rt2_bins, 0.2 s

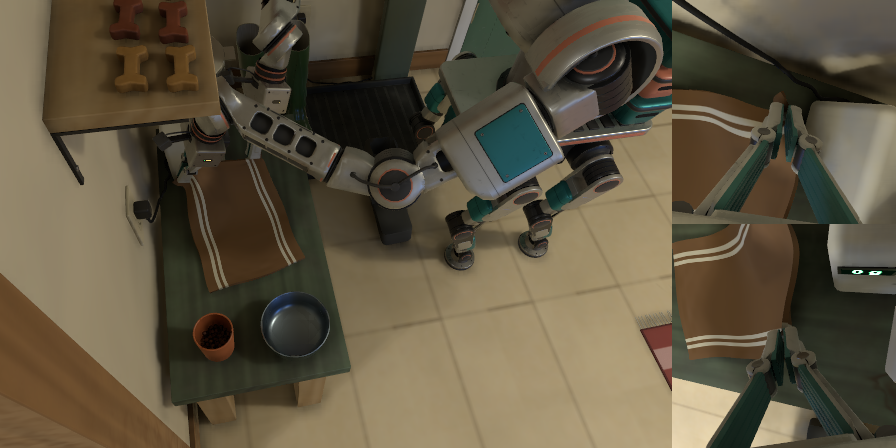R 747 62 129, 27 30 -91, 29 -93 -22, 3. L 903 106 131, 38 -15 -91, 8 -98 20, 4. Camera 792 825 1080, -17 -49 -86, -97 21 7

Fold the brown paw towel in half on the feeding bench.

0 122 149 132 136 134 124 255 124 148 133 124 138 146 245
